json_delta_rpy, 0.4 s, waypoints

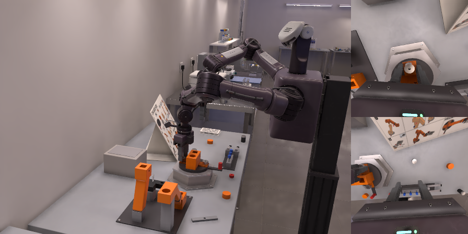R 485 -98 1043, 0 0 -100, 10 -99 0, 46. L 503 134 902, 0 0 -100, -18 -98 0, 35. Base. Camera 43 1473 1525, 34 -90 -29, -93 -36 4

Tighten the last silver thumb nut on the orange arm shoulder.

{"right": {"position": {"x": 0.3, "y": 0.2, "z": -0.1}, "rotation": {"roll": -0.1, "pitch": 0.0, "yaw": 0.0}}, "left": {"position": {"x": 0.4, "y": 0.1, "z": -0.3}, "rotation": {"roll": 0.0, "pitch": 0.1, "yaw": 50.1}, "grip": 0.29}, "base": {"forward": -0.1, "left": -0.1, "turn_left": 0.0}}
